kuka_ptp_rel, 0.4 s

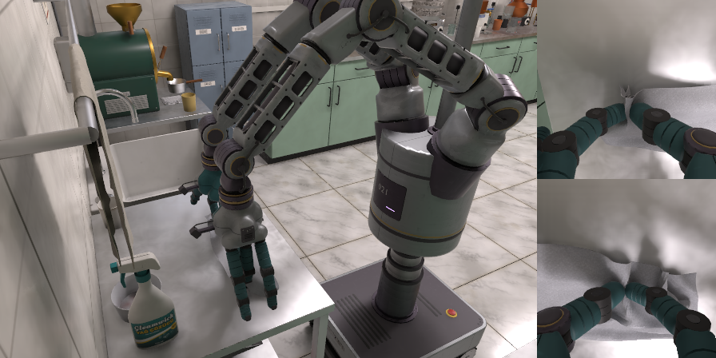R joints -27 62 -38 89 19 39 77, 746 -153 891, 0 -3 -100, 8 -100 3, 0, tips 0 -17 232, 37 155 215, 0 10 236, -37 155 214. L joints -25 60 -33 83 9 44 88, 779 129 929, 0 3 -100, -3 -100 -3, 0, tips 0 19 232, 37 -136 228, 0 -10 235, -37 -125 232. Torso joints 176. Camera 1034 856 1695, -36 -78 -52, -91 42 0

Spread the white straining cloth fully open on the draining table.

R: PTP_REL {A1 -0.35, A2 0.18, A3 0.02, A4 -0.11, A5 0.07, A6 0.10, A7 0.35}
R: SET_index({index_x 0.0, index_y -14.3, index_z 9.5})
R: SET_ring({ring_x 0.0, ring_y -12.9, ring_z 8.5})
